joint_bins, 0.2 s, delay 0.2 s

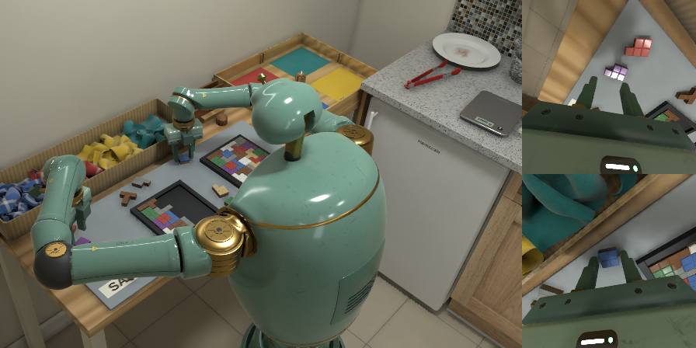R joints 96 20 -90 71 -127 103 42, 606 -112 31, 0 1 -100, -38 -92 0, 40. L joints 107 62 -96 103 124 -106 98, 509 339 86, 0 0 -100, 40 -92 0, 42. Torso joints 224. Base. Camera -439 812 1215, 46 -59 -67, -73 -67 9

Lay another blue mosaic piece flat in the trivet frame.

128 128 128 128 128 128 128 76 128 128 128 128 128 128 128 97 128 128 128 128
